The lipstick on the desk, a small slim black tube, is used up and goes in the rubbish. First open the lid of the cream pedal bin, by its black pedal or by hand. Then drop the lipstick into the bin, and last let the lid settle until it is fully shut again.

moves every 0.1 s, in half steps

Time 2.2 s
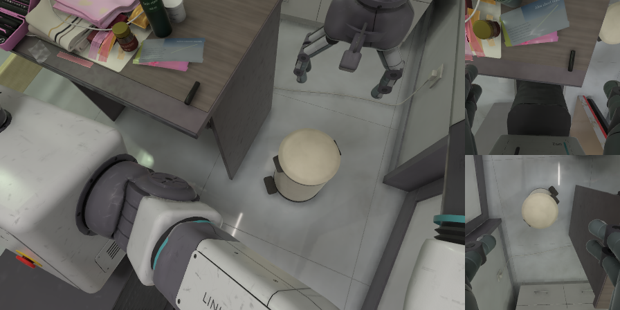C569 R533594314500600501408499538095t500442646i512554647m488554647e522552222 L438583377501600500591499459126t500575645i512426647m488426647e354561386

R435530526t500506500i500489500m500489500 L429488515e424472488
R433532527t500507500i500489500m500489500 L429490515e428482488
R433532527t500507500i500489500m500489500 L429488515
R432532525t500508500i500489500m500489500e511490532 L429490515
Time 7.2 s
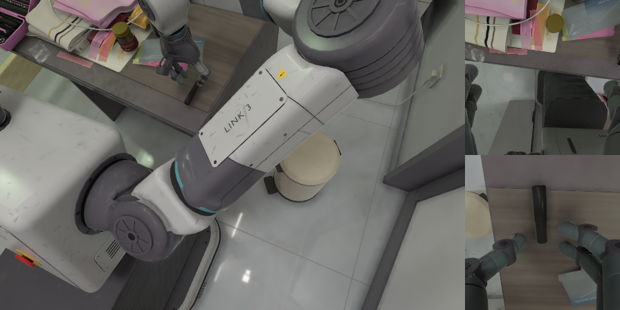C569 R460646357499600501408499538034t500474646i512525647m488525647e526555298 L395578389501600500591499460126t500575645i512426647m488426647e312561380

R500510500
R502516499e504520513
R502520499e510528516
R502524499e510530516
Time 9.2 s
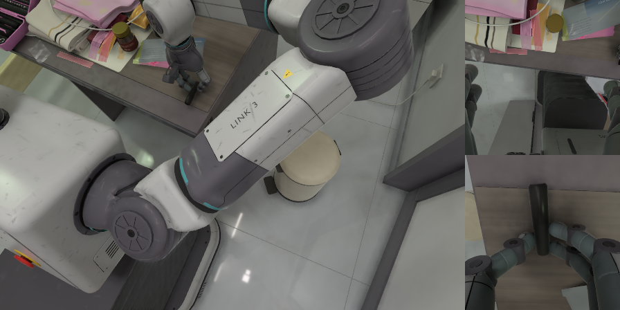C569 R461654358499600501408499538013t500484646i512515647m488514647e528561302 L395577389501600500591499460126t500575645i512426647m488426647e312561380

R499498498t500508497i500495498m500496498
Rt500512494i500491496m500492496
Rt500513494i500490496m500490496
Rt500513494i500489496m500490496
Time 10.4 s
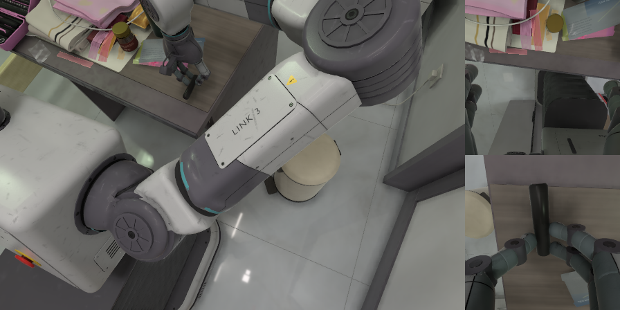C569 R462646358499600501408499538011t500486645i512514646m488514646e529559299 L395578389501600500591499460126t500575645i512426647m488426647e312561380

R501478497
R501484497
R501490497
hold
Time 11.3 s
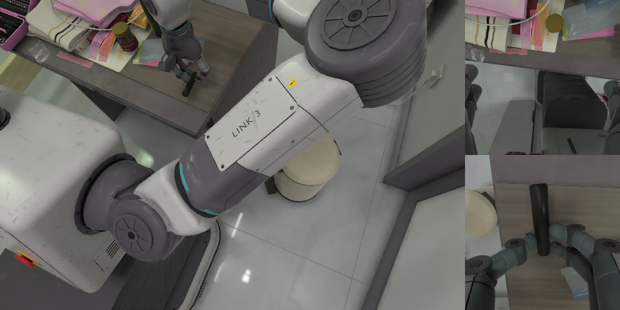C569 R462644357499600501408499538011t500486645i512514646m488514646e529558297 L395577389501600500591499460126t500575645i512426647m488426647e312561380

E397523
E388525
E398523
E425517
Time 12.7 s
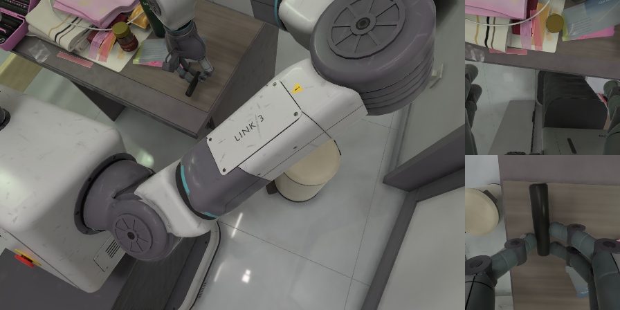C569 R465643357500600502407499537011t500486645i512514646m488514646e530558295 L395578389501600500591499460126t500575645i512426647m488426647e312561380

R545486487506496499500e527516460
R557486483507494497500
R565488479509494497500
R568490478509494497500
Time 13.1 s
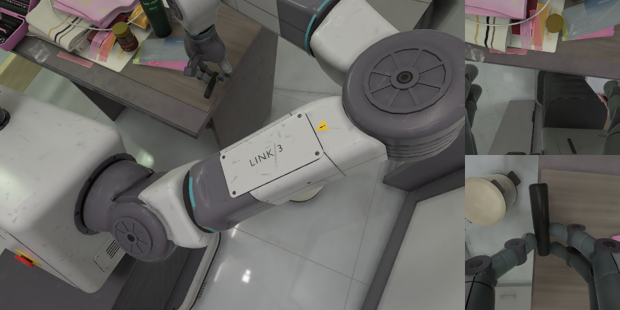C569 R479641354501600508406498534011t500486645i512514646m488514646e537562283 L395578389501600500591499460126t500575645i512426647m488426647e312561380

R569492479509492497500e531538432
R568498481511492495500
R568502481513492494500
R567502480515490496500
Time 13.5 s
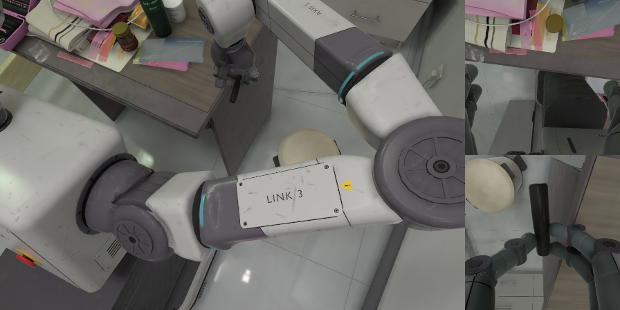C569 R494641350502598517404498527011t500486645i512514646m488514646e544570266 L395578389501600500591499460126t500575645i512426647m488426647e312561380

R567506480515488496500
R567512480516488494500
R566514481519488493500
R558516481516490494500
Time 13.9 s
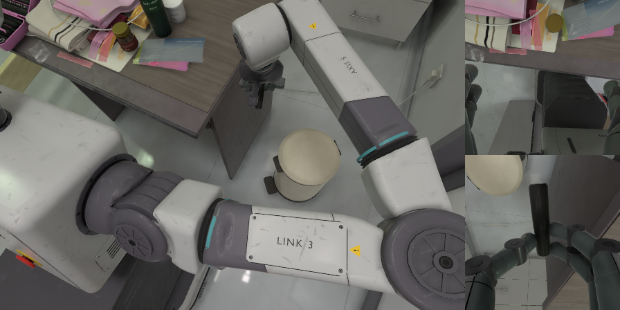C569 R508644347503595531402498518011t500486645i512514646m488514646e546586248 L395577388501600500591499460126t500575645i512426647m488426647e312561380

R552516484513490494500
R537512488511492495500
R524508492509494497500
R511502495
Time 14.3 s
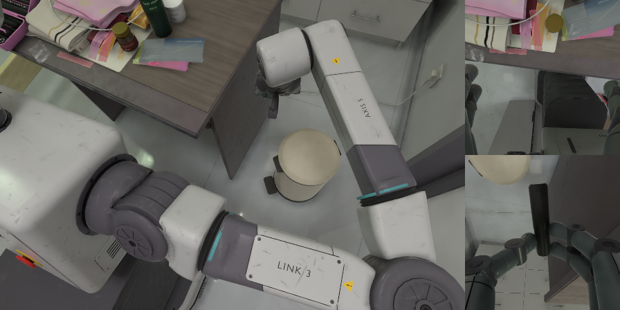C569 R516647345503592538401498513011t500486645i512514646m488514646e545600236 L395577388501600500591499460126t500575645i512426647m488426647e312561380

R502498497501500498500
hold
hold
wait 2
R497496498
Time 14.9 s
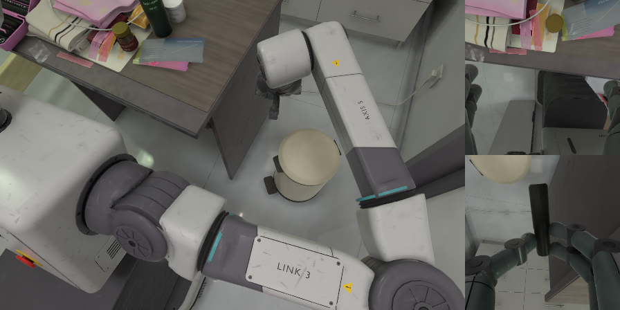C569 R516647345504592538401499513011t500486645i512514646m488514646e545600236 L395577388501600500591499459126t500575645i512426647m488426647e312561380

R496496499
hold
hold
hold
R504502501502500504500
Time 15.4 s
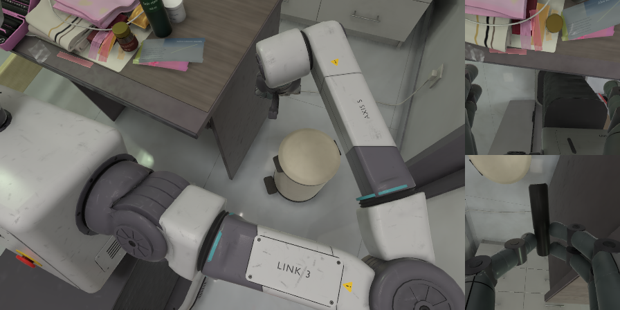C569 R516647345504592538401499513011t500486645i512514646m488514646e545600236 L395577388501600500591499460126t500575645i512426647m488426647e312561380

R509508504504500508500
R513514506505502511500
R518518509506502513500
R520522513509502516500
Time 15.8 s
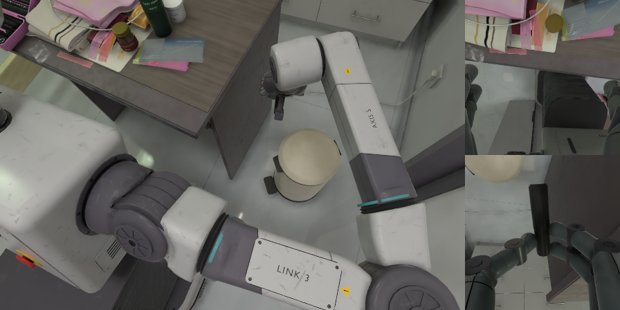C569 R518650347499591540401493513011t500486645i512514646m488514646e544604234 L395577388501600500591499460126t500575645i512426647m488426647e312561380

R523528516509502518500
R528532516510504521500
R533534520512506522500
R533540520515506524500e497504493
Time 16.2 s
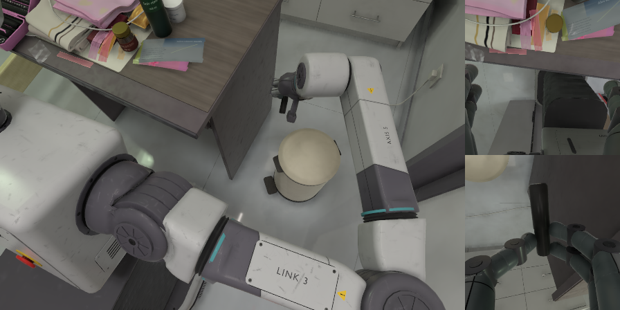C569 R524658352485587547404475515011t500486645i512514646m488514646e543608231 L395577388501600500591499460126t500575645i512426647m488426647e312561380

R531544518515508524500
R528548516515510524500
R523548513514510522500
R517546507512512518500t500511496i500488496
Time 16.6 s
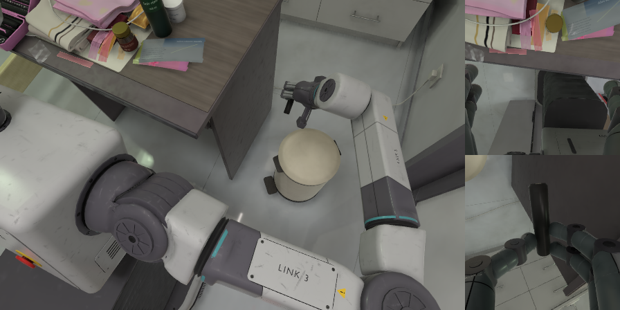C569 R530669356473578557412456517011t500486645i512514646m488514646e542609230 L395577388501600500591499460126t500575645i512426647m488426647e312561380

R512546501512514515500
R505544496512516511500
R502542494515520510500
R500538493516522508500
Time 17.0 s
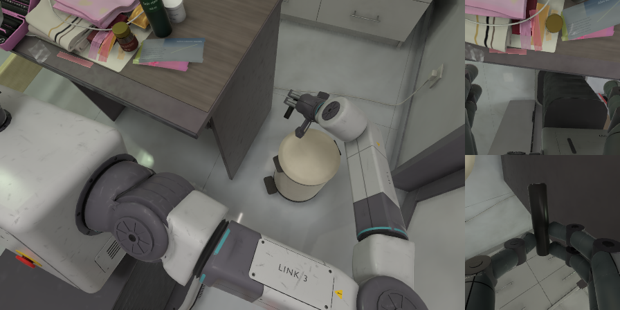C569 R532679357473569567419446523011t500485645i512513647m488513646e540613227 L395577388501600500591499460126t500575645i512426647m488426647e312561380

R498536492517524507500
R497536493521528504500e485522480
R496538495521532504500
R496538495519534503500
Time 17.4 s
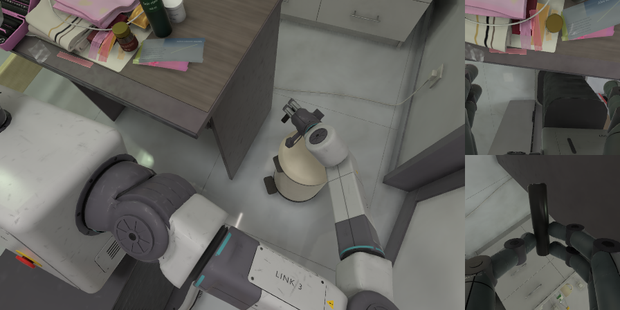C569 R533688356485558580428438531011t500485645i512513647m488513646e536618221 L395577388501600500591499460126t500575645i512426647m488426647e312561380

R498534496519532503500
R497538493518532502500
R494540494517532504500
R495540497512530503500e488540507
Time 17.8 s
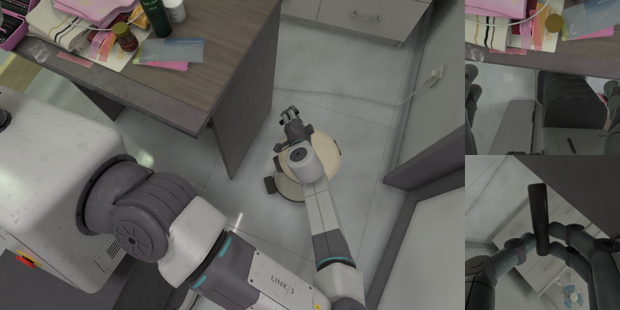C569 R533696356504547588438432539011t500485645i512513647m488513646e530629218 L395577388501600500591499460126t500575645i512426647m488426647e312561380

R495544497508528506500e498528518
R496546495506526506500
R491550492500524507500
R483558482496522507500
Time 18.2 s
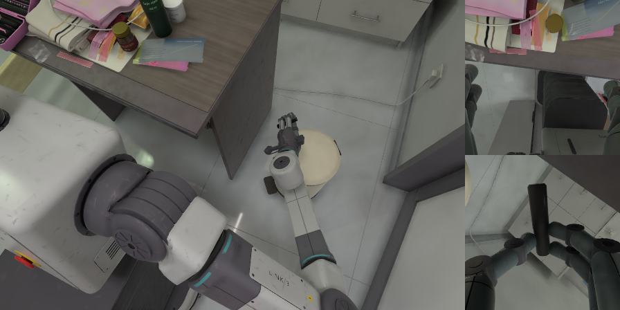C569 R532707355520544588450427548011t500485645i512513647m488513646e529636221 L395577388501600500591499460126t500575645i512426647m488426647e312561380

R477564473493522507500
R468568462491524506500e476542500
R462570456489524505500
R457574449488522504500
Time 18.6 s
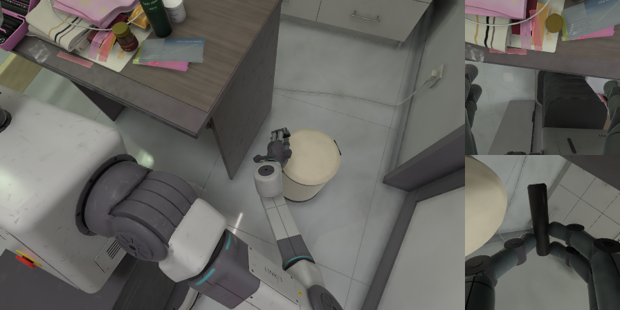C569 R526723348532551580463429560011t500485645i512513647m488513646e524645220 L395578389501600500591499460126t500575645i512426647m488426647e312562380

R457574452489520502500
R460570456488516499500
R467566463488512497500e461542505
R475560473487508494500
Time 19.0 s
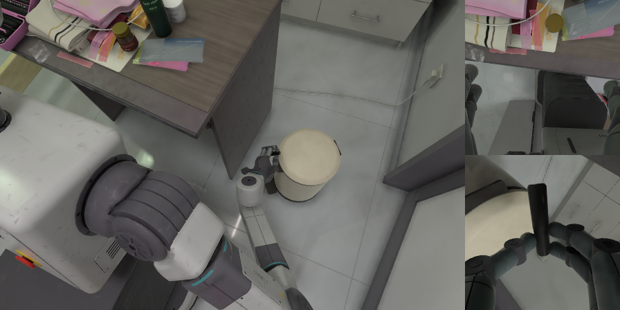C569 R519739338541557571470435570011t500485645i512513647m488513646e514654219 L395577388501600500591499460126t500575645i512426647m488426647e312561380

R481554482487506491500
R483552486486504488500
R485550487486504486500
R486548488484504484500
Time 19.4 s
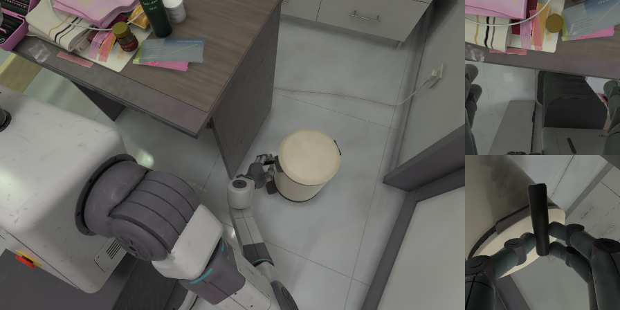C569 R515751334549560564468445577011t500485645i512513647m488513646e506662221 L395577389501600500591499460126t500575645i512426647m488426647e312561380

R486548488483504482500e467538528
R485546490483504479500
R485546490481504475500
R487542491480504472500
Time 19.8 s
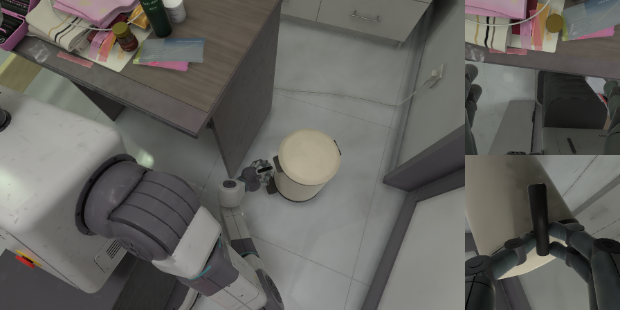C569 R513762332560558554462461584011t500485646i512513647m488513646e498671227 L395577389501600500591499460126t500575645i512426647m488426647e312561380

R490538493482504473500
R492534494483504474500
R493530496483502474500
R496524499484500477500t500513494i500489495m500492497
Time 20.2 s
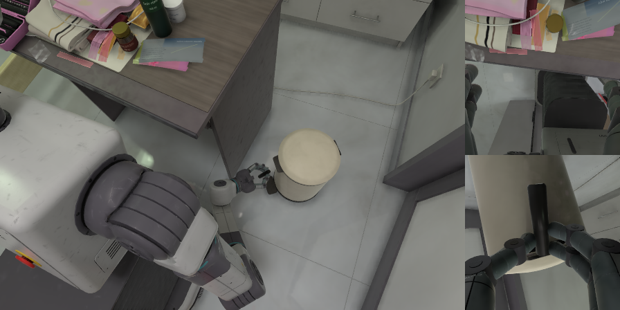C569 R511770330573551546458481589011t500485645i512513647m488513646e489677235 L395577389501600500591499460126t500575645i512426647m488426647e312561380

R496520499486500478500
R497516498488500482500
R498512499488500485500
R498508499492500487500
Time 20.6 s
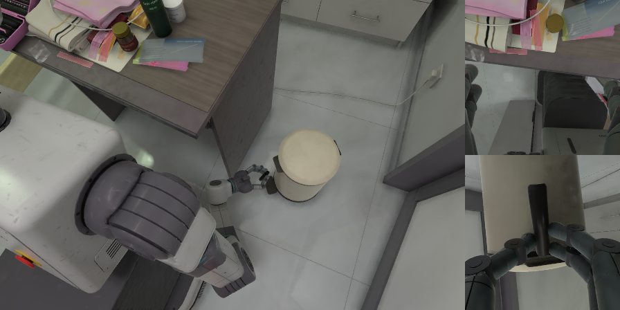C569 R511774330580544541456495590010t500486645i512513646m488513646e484681242 L395577389501600500591499460126t500575645i512426647m488426647e312561380

R498506499495500489500
hold
hold
R500498500
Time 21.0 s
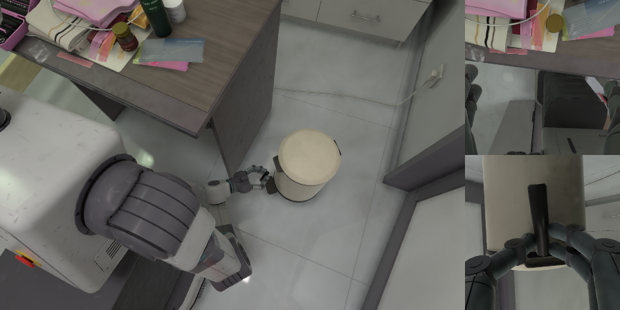C569 R511775330582541540456499590010t500486645i512513646m488513646e482682244 L395577389501600500591499460126t500575645i512426647m488426647e312561380

hold
hold
R504498501
R509498501
R515496503
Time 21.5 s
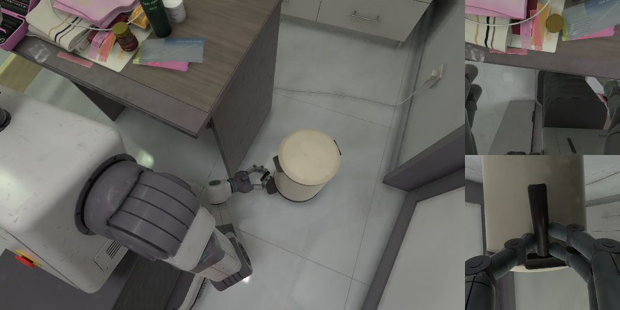C569 R512775330582542540456499590010t500486645i512513646m488513646e482682245 L395577389501600500591499460126t500575645i512426647m488426647e312561380

R518496505
R523498506
R522498503
R522498503
